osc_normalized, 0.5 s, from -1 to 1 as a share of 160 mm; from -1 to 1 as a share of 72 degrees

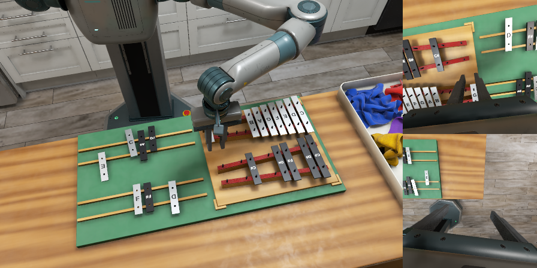R 480 -364 1140, 0 0 -100, 0 -100 0, 128. L 558 309 899, -1 0 -100, 13 -99 0, 28. Base. Camera 1095 259 1727, -57 1 -82, 6 100 -3

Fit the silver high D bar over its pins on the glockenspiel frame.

[0.001, -0.002, -0.001, 0.000, 0.000, 0.000, -1.00, 0.486, -0.568, -0.061, 0.002, 0.001, -0.008, 0.57, 0.000, 0.000, 0.000]
